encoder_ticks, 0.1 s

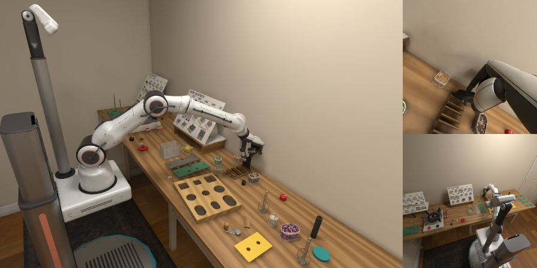R joints 21 46 65 11 39 -43, 838 -252 89, 3 0 -100, 100 -3 3, 6, tips 21 46 177, 22 87 178, 9 61 105, -14 57 94, -30 56 85. Torso joints 530. Base. Camera -73 -1013 748, 54 73 -41, 82 -58 5
2290,2574,2782,2170,2490,1553,6,21,46,177,22,87,178,9,61,105,-14,57,94,-30,56,85,530,0,0,2048

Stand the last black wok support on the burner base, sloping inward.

2289,2573,2782,2170,2489,1554,0,21,52,177,23,82,178,9,62,105,-14,57,94,-29,56,84,530,0,0,2048
